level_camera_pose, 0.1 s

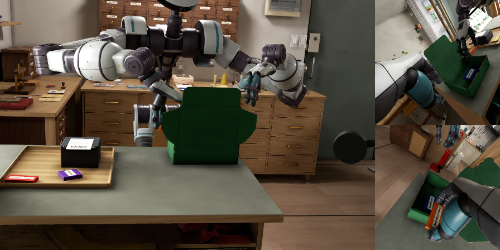R -40 377 1497, 0 100 0, 100 0 5, 75, tips 22 9 153, 30 104 155, 6 104 154. L 265 296 1631, -15 94 -31, 41 34 85, 30, tips 21 -33 153, 30 -83 155, 6 -84 154. Base. Camera 1361, 1 24 97, 100 -6 0
R490594624500600500600500505075t500500500i500500500m500500500 L566574658485594469541534585030t500500500i500500500m500500500 B500500500

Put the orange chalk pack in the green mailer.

R503595626500600500599500515060t501516499i500489500m500494499
